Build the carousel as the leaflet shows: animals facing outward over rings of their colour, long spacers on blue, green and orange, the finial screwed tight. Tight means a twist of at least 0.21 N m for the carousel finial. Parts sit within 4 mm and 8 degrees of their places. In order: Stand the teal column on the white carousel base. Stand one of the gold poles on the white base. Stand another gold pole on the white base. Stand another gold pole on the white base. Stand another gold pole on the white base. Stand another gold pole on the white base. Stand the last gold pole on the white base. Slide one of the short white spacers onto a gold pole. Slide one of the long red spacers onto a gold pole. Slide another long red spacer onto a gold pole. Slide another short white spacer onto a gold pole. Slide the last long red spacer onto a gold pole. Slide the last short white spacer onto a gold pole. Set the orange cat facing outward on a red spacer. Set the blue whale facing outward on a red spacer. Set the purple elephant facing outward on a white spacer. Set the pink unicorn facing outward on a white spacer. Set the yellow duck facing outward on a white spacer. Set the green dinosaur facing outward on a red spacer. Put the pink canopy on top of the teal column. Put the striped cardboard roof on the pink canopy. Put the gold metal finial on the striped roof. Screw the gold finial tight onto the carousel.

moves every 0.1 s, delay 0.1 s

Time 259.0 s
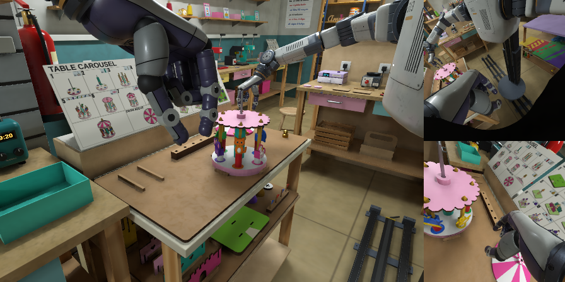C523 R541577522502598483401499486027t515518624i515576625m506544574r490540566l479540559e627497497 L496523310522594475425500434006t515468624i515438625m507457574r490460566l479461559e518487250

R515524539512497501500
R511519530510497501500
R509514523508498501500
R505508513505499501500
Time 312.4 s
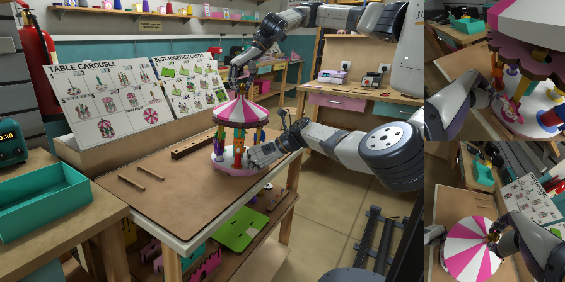C523 R528545469499600500402499481018t515530624i524562625m505562625r490543556l478541551e603483540 L536607448479581554594501535000t509449621i519455623m506455563r490457556l478458551e583551351

R498501501500517500500
R499501501500518500500
R499501501500520499500
R499501501500520499500
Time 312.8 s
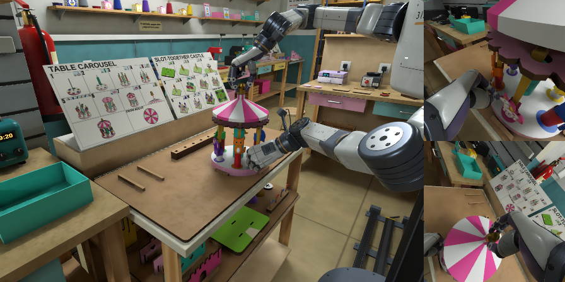C523 R527545469499600500400499500018t515530624i524562625m505562625r490543556l478541551e600485538 L536607448479581554594501535000t509449621i519455623m506455563r490457556l478458551e583551351

R499501501500521499500
R499501501500521500500
R499501501500525500500
R499501501500530499500
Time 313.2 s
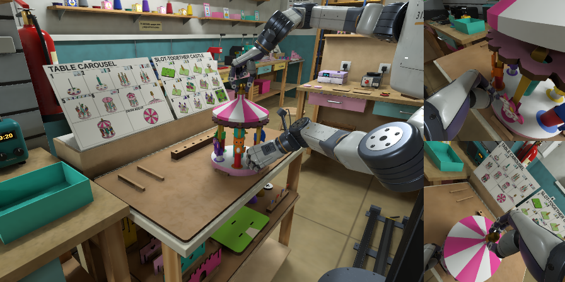C523 R527545469499600500405499531018t515529624i524562625m505562625r490543556l478541551e594484534 L536607448479581554594501535000t509449621i519455623m506455563r490457556l478458551e583551351

R499501501500525499500
R499501501500514500500
R499501501500504500500
hold
